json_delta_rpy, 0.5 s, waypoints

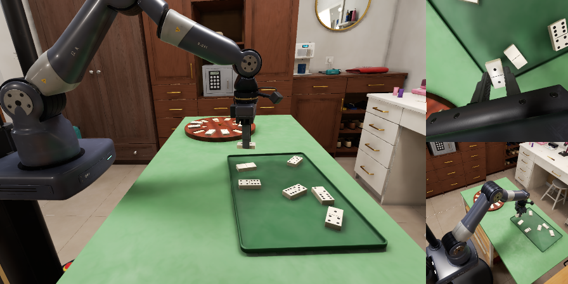R 624 77 73, 1 1 -100, -17 -99 -2, 26. Base. Camera 583 -564 316, -9 93 -35, 100 8 -4

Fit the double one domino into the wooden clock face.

{"arm": {"position": {"x": -14.6, "y": 198.0, "z": -3.4}, "rotation": {"roll": 1.7, "pitch": -1.3, "yaw": -27.0}, "grip": 0.18}, "base": {"forward": 0.0, "left": -0.1, "turn_left": 0.0}}
